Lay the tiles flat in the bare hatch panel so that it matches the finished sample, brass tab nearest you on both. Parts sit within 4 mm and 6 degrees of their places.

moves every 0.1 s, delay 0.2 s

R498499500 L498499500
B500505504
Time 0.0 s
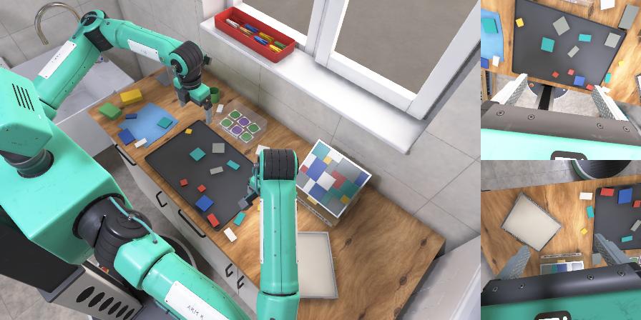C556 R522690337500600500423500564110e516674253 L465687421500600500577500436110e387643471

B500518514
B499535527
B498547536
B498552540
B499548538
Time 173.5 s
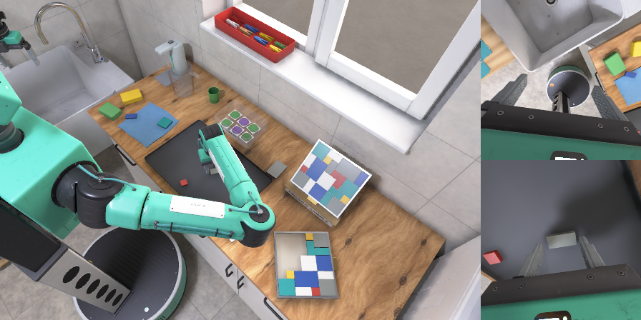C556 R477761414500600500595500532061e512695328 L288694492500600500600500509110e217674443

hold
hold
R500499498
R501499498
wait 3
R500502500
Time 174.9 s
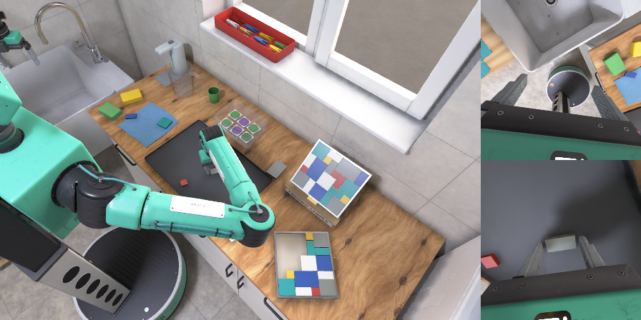C556 R478763414500600500595500532061e511696328 L288694492500600500600500509110e217674443

hold
hold
R500499499500500500485
hold
hold
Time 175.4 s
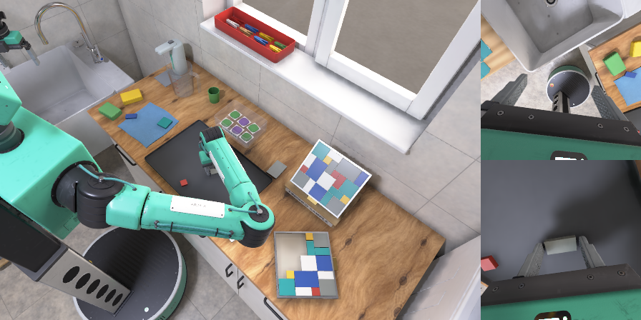C556 R478764414500600500595500532061e511697328 L288694492500600500600500509110e217674443

hold
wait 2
R500494498
R502488496
R510482488500501500500
R519480478
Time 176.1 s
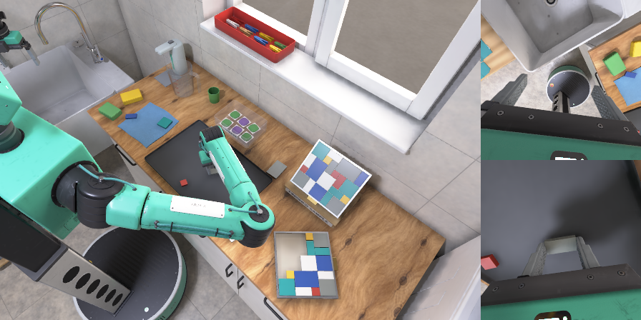C556 R478762414500600500595500532051e512696328 L288694492500600500600500509110e217674443

R528481468500503500500
R532485461500504500500
R534489457500505500500
R534492456500505500500
R534493456500505500500
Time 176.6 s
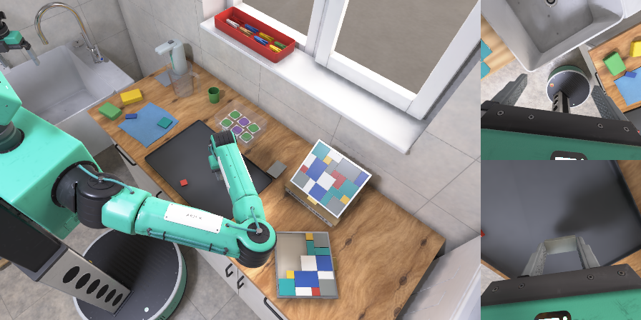C556 R492754398500600500596500527051e510686307 L288693491500600500600500509110e217674443

R534494456500504500500
R534495456500504500500
R534495455500505500500
R533495455500505500500
R532495455500505500500
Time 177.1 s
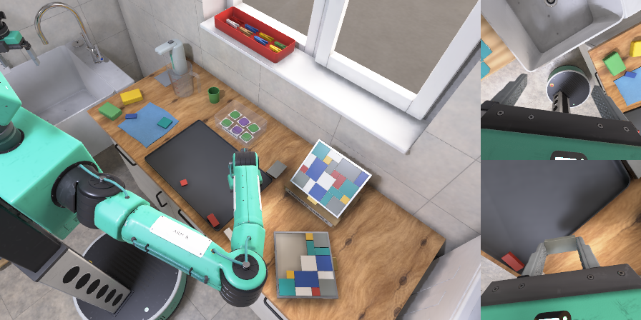C556 R509751375500600500598500518051e502673285 L288693491500600500600500509110e217674443

R531497455500505500500
R531497454499505500500
R531498454499505499500e483486479
R530499454500505499500e483488481
R529500453500504500500e484489483
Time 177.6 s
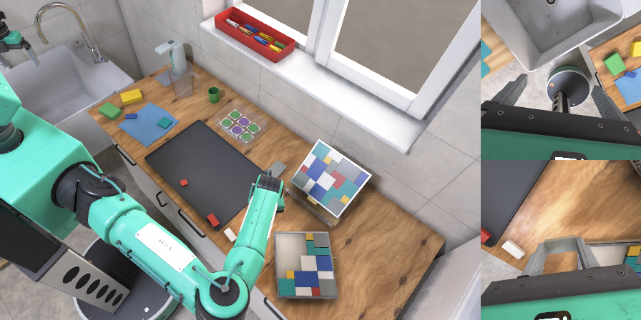C556 R526750352500600500600500510051e492663272 L288693492500600500600500509110e217674443

R528501452500504500500e486490486
R529502453500505499500e488491489
R527506453500505499500e491494492
R523511458
R519514467500502500500
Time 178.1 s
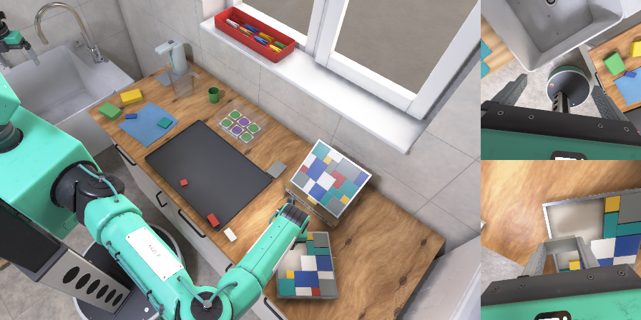C556 R541752327500600500600500501051e485658265 L288694491500600500600500509110e217674443

R511516480
R504513491
R500507498
hold
hold
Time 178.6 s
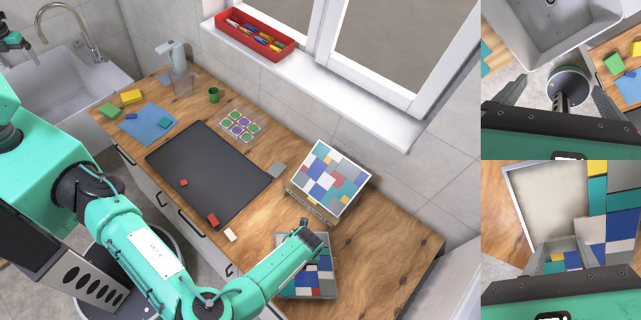C556 R547759318500600500600500500051e485658265 L289693491500600500600500509110e217673443

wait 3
R499499500
R498499501
hold
R499499500
hold
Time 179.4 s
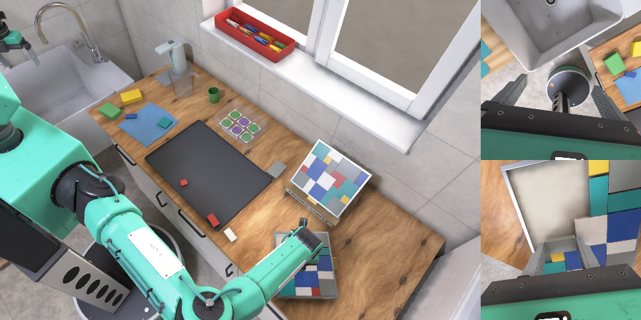C556 R546759319500600500600500499051e485658265 L288693491500600500600500509110e217673443

hold
R500500499
R500501499
R500502499
R499502499
R499502499
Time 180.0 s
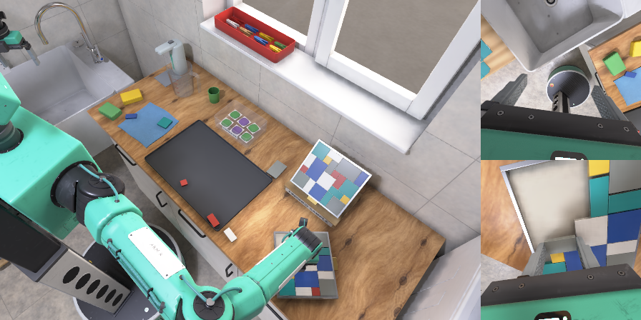C556 R547759318500600500600500500051e486658265 L288693491500600500600500509110e217673443

hold
R500500499
hold
R500500499
R501499498
hold
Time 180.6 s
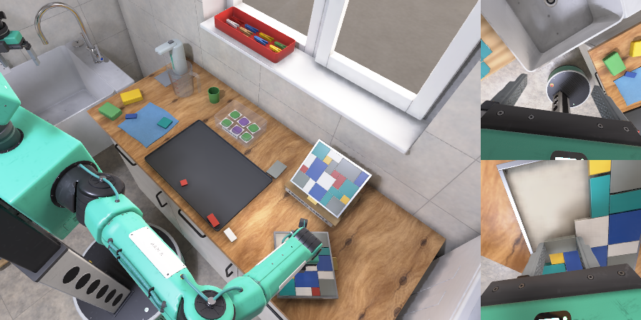C556 R547760318500600500600500500051e486659266 L288693491500600500600500509110e217673443

hold
hold
R499499499
hold
hold
R499500499
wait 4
R499499499
hold
hold
R499499499500500500515
R499499499500500500507
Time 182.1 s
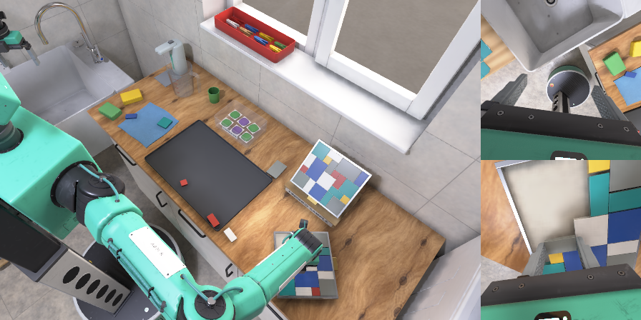C556 R547760318500600500600500500051e486659266 L288693491500600500600500509110e217673443

hold
hold
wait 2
R498494501
R496488503
R488482511
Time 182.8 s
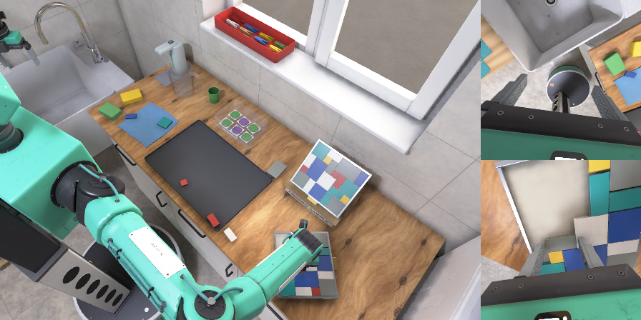C556 R547760318500600500600500500058e486658265 L288693491500600500600500509110e217673443

R479481521500499500500
R470483530500497500500e496499496
R464488535500495500496
R461492538500494500500
R460495538500494500494
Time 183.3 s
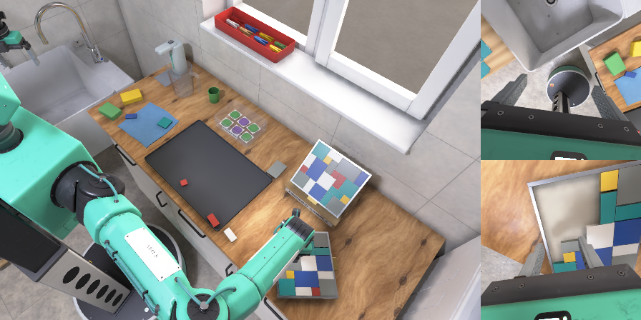C556 R537752328500600500600500502058e484657264 L288693491500600500600500509110e217673443

R459496538501495500500
R458496536501495501497
R458497536500494501500e512512510
R458498536500494500497
R457498536500494500500
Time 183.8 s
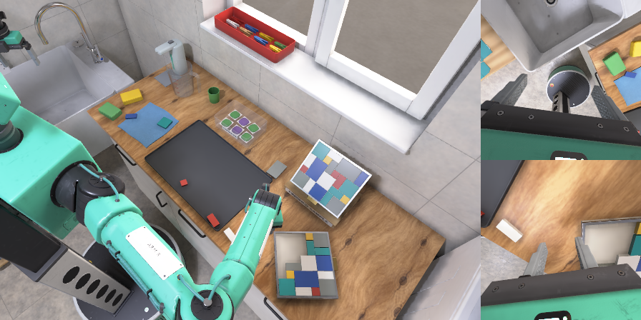C556 R517750347500600500599500512048e488659268 L288693491500600500600500509110e217673443

R457499535500494501496
R456499535500494501500
R456499534501494500497
R455500533501494500500
R456501533500495500500
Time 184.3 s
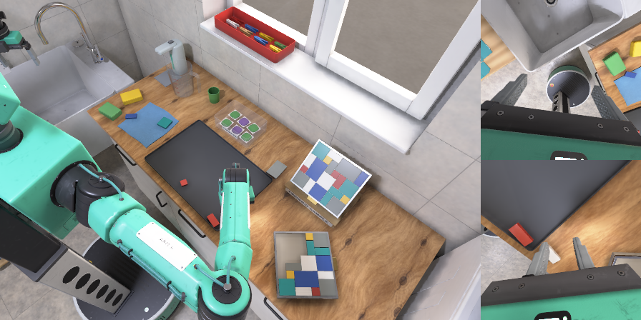C556 R494749366500600500597500523038e498668279 L288693492500600500600500509110e217673443

R455502532500495500500
R454503531500494501500
R454504530500494501500
R454504530500494500503e515532558
R454506530500494500500e512531561
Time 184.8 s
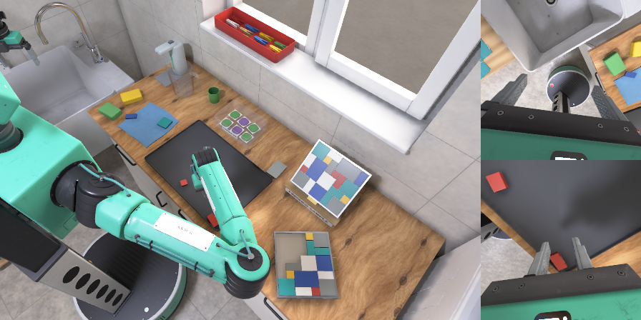C556 R471751383500600500594500533038e508684302 L288694492500600500600500509110e217673443

R454508528501495500495
R459513523501497500500
R466516518500498500500
R480517510
R491514503
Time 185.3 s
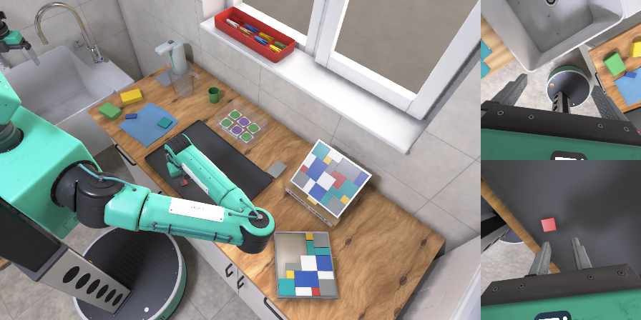C556 R449756398501600500591499540036e511700331 L288694492500600500600500509110e217674443

R499508499
hold
hold
R500499499
hold
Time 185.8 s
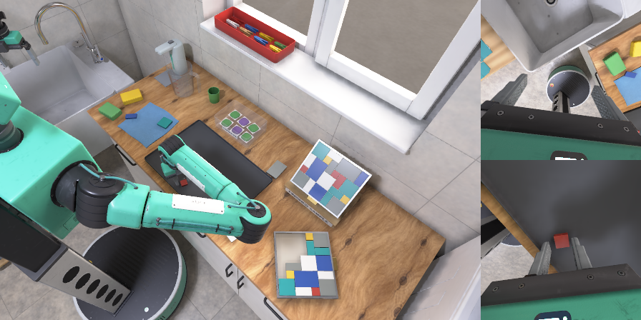C556 R445760400500600500591500541036e510703333 L288694492500600500600500509110e217674443

hold
R501499498
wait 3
R501502499
R501505499500501500500
R501507499
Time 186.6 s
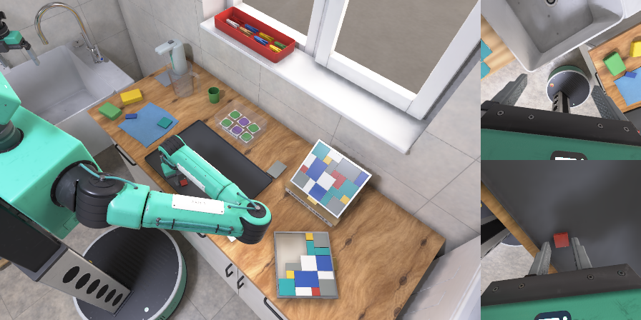C556 R445760400500600500591500541036e510702333 L288694492500600500600500509110e217674443

R500507499500501500500
R500506499
R500505499
hold
hold
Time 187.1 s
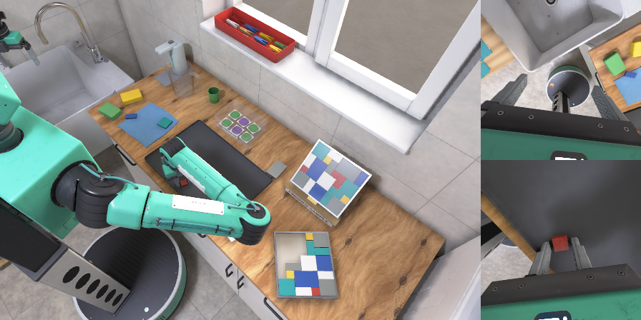C556 R446764400500600499592500540036e509704332 L288694492500600500600500509110e217674443

hold
R500499499501500500484
hold
hold
hold
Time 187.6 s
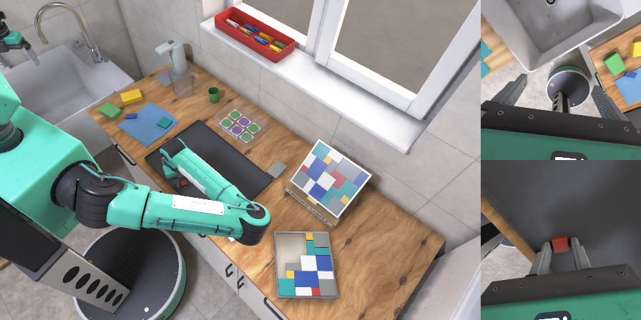C556 R446764400500600500592500540025e509704332 L288694492500600500600500509110e217674443

R500500499500500500495
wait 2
R501494498
R504488497
R514482492500501500500
R525481486
R537482479500503500500
R543486474500505500500
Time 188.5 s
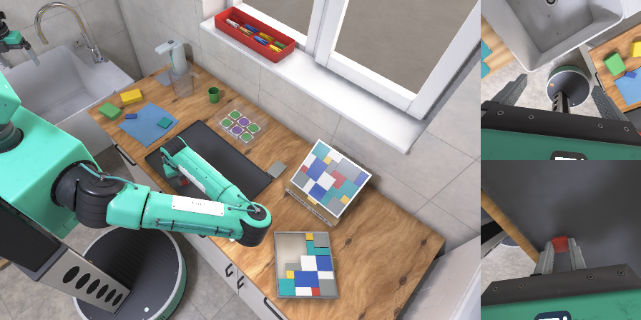C556 R449759398500600500592500539025e511698325 L288694492500600500600500509110e217674443

R547489471500505500500
R547492471500505500500
R546493471500506500500
R545494471500506500500
R545495470500505500500
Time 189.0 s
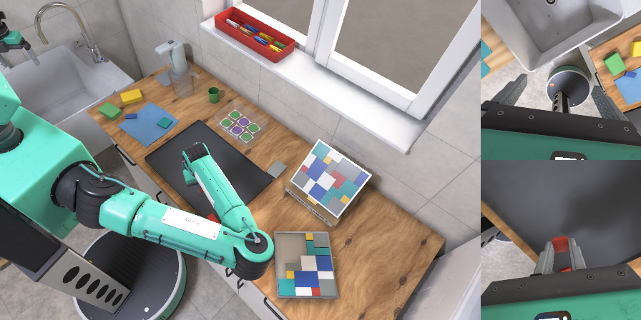C556 R472753385500600500595500532025e507682297 L288693491500600500600500509110e217674443

R546495469500505499500
R546496469500506499500
R545496468500506500500
R544497467500505500500e482483474
R544497466500505500500
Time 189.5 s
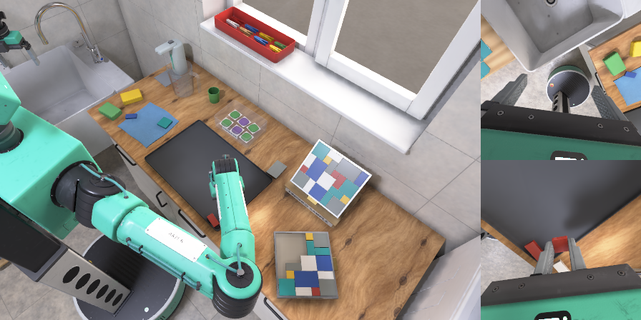C556 R496751369500600500598500522025e498667279 L288693491500600500600500509110e217674443

R544497466500506499500
R544498466500506499500
R542499466500506500500
R542500465500505500500
R541501464500505499500e492497492
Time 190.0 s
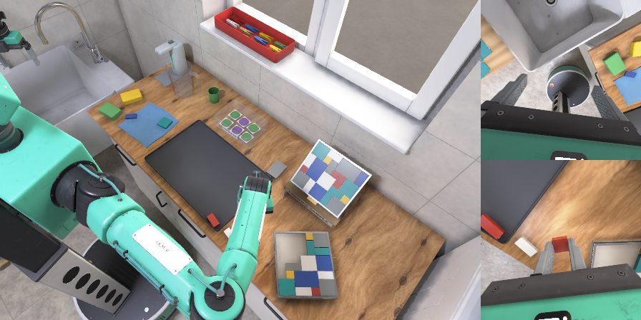C556 R519750352500600500599500512025e490660269 L288693491500600500600500509110e217673443

R541501464500506499500
R540503464500506500500
R539506463499505500500
R533511467
R526514473500502499500
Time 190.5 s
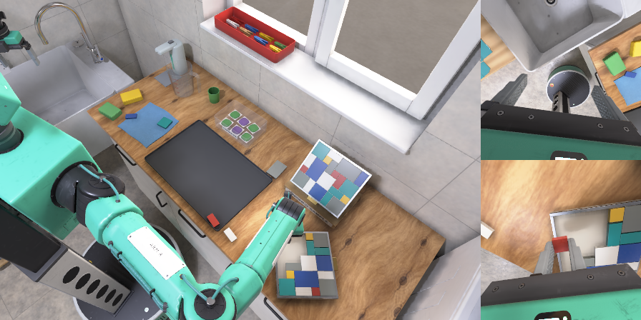C556 R540751334500600501600500502025e487659267 L288693491500600500600500509110e217674443

R516514484500501499500
R506512493
R500507499
R499502499
hold
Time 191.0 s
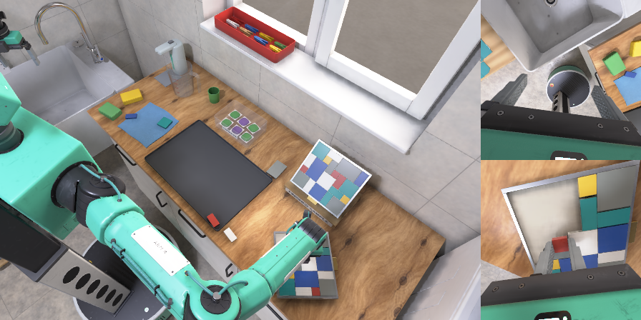C556 R550758324500600500600500500025e489660269 L288693491500600500600500509110e217674443

hold
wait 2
R498499500
hold
hold
R499499500
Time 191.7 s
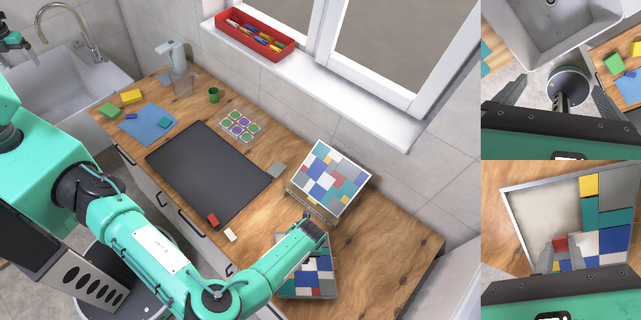C556 R550759324500600500600500499025e489660269 L288693491500600500600500509110e217674443

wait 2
R499501499
R499502499
R499502500
R500502500
hold
R499501500
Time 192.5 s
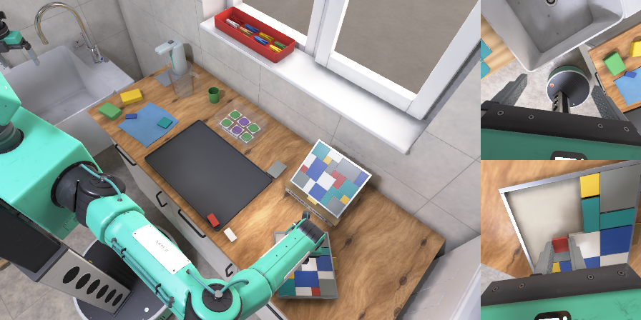C556 R550760325500600500600500499025e489660269 L288693491500600500600500509110e217674443

R499500499
hold
R500499498
R501499499
hold
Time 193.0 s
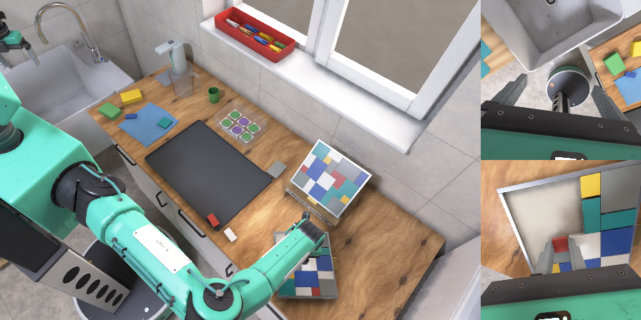C556 R550760324500600500600500500025e490660269 L288693491500600500600500509110e217674443

hold
hold
R499499499
hold
hold
R499499498
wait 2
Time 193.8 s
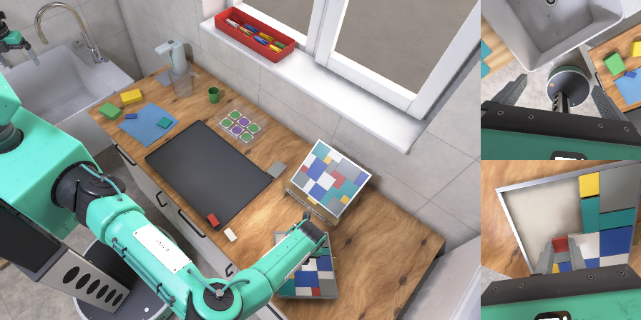C556 R550760324500600500600500500025e490661269 L288693491500600500600500509110e217674443

hold
R499499500500500500514
R499499500500500500507
hold
hold
hold
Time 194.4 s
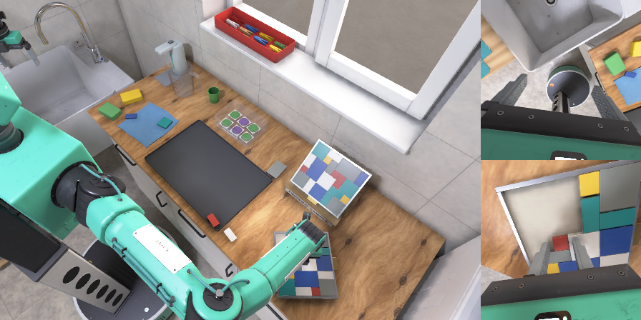C556 R550760324500600500600500499031e490660269 L288693491500600500600500509110e217674443

hold
R499494499
R496488501
R486483507500504500500e493498492
R475481513500508500505
R464484519500513500500
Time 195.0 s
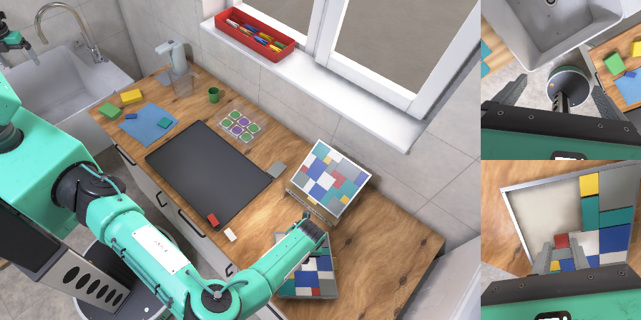C556 R548757325500600500600500498032e488660268 L288693491500600500600500509110e217673443

R456489523500516500510
R452492526500518500500
R452495525501518500505
R452497524501519501500
R451498523500519501506e500502500
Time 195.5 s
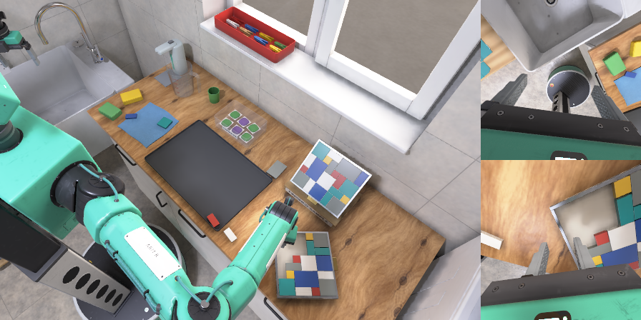C556 R527751337501600500595499470048e484656264 L288694492500600500600500509110e217673443

R451499523500518500500e503505502
R451500522500518500505e505506504
R451501522501518501500e508506507
R450504521500518501500
R451505521500519500500
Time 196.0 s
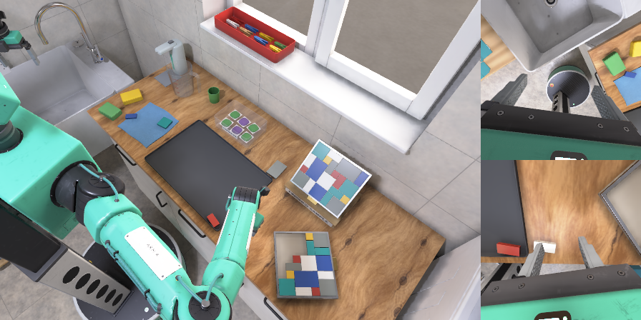C556 R501751349500600500581500441059e486657266 L288694491500600500600500509110e217673443

R453509520500518500500
R459513517501515500500
R466517513501511501500
R480517507500506501500
R491514502
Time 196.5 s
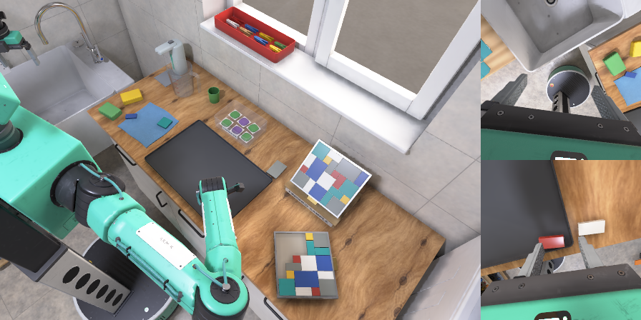C556 R479757359500600500561500421059e495665275 L288694492500600500600500509110e217673443

R498508500
R499502499
hold
hold
R500502500500501500500
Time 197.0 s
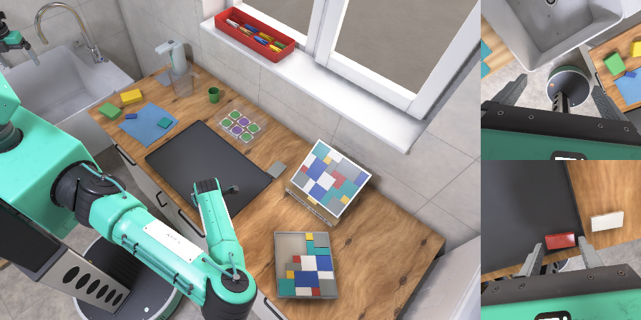C556 R477761360500600500560500420059e497667277 L288693491500600500600500509110e217673443

R500505502
R500507502500501500500
R500507501
R500505499
R500503499
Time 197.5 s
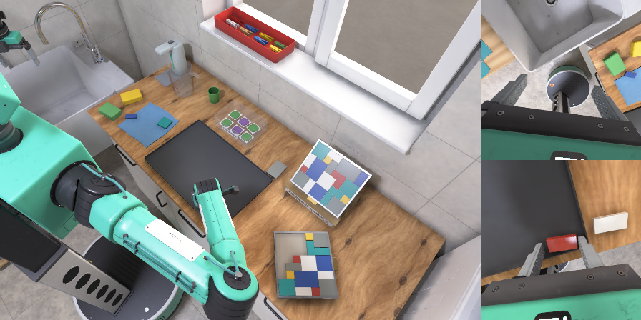C556 R477763361500600500558500419059e498669279 L288694492500600500600500509110e217673443

R500502499
hold
hold
R499499500500500500487
hold
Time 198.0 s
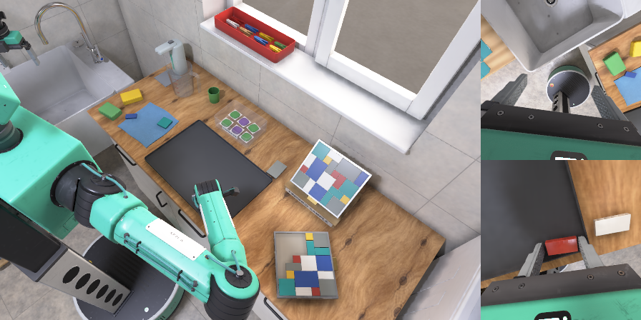C556 R477765360500600500558500419059e498669280 L288693491500600500600500509110e217673443

hold
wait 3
R501494500
R504488500
R514482497501496500500
R526480492500492500500
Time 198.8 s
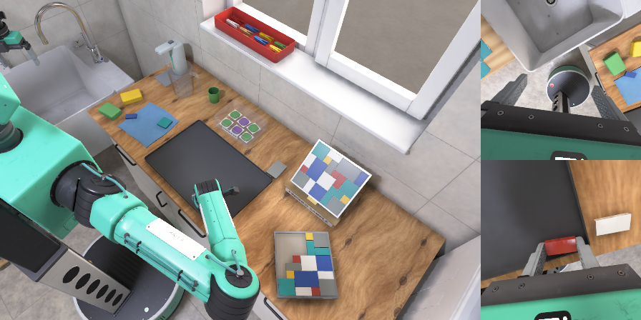C556 R477763361500600500558500419051e498668279 L288693492500600500600500509110e217673443

R538481488500487500500
R545485485500484500500e485488482
R549489483500482500500e486490484
R551491481500482499500e488492487
R550492480500481499500
